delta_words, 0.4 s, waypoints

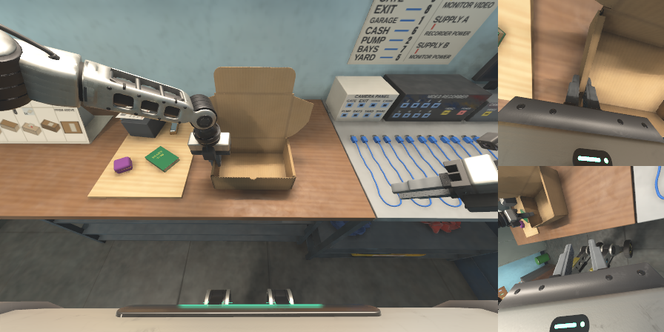R 328 318 181, -57 77 28, 80 60 -3, 30. L -110 438 358, 0 99 10, 100 0 -1, 9. Base. Head 0 52. Camera 495, 0 79 62, 100 0 0

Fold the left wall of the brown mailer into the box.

R right 0 L up 1 near 1 tipaway 0 close 4 B548500500
